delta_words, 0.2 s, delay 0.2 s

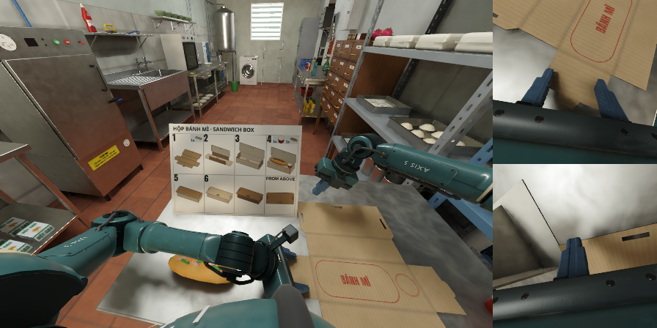R 242 414 395, -30 94 14, 92 33 -24, 0. L 126 461 166, 69 71 11, 16 0 -99, 62. Base. Camera 1297, 0 60 80, 100 0 0

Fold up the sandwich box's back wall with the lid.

R right 1 down 4 away 4 tipaway 0 L down 21 tipnear 1 ccw 1 tipleft 3 open 1
